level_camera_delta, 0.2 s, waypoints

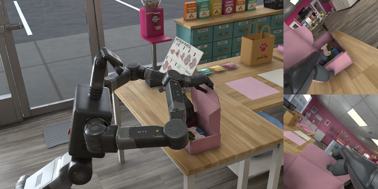R 285 707 1427, 53 82 19, 78 -57 28, 0, tips 15 39 125, 23 51 124, 4 51 126, -12 53 122, -28 56 110. L 180 934 1520, 3 100 -9, -32 10 94, 4, tips 15 -41 124, 21 -60 124, 4 -60 124, -13 -61 121, -28 -61 109. Base. Camera 1738, -2 45 89, 100 5 0

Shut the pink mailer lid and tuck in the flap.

R495502499505501486500t504534483i497486493m501489494r501495498l500496499 L500500500500500500496t503479491i499510496m500506497r500502499l501502499 B500500500
